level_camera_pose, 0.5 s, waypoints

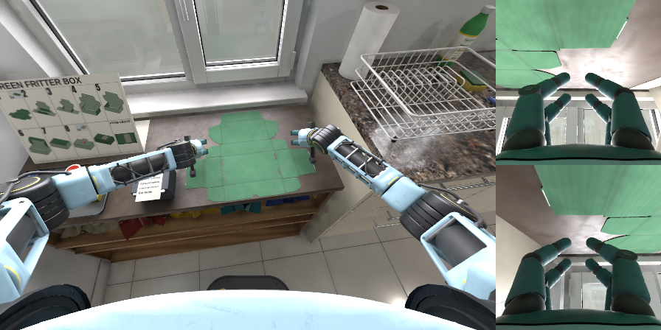R 213 601 541, -10 71 70, -99 0 -13, 20, tips 19 -17 131, 19 19 131, -19 19 131, -19 -19 131. L -206 600 485, -10 71 70, -99 0 -14, 20, tips 19 17 131, 19 -19 131, -19 -19 131, -19 19 131. Base. Head 0 56. Camera 1398, 0 83 56, 100 0 0
R553650385490571570401500487020t500500500i500500500m500500500r500500500 L449650371490571570401500486020t500500500i500500500m500500500r500500500 B500500500 E500500

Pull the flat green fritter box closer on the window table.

R552658384490571570401500487016t500501501i500498500m500498500r500503500 L447658370490571570401500486016i500503500m500502500r500498500
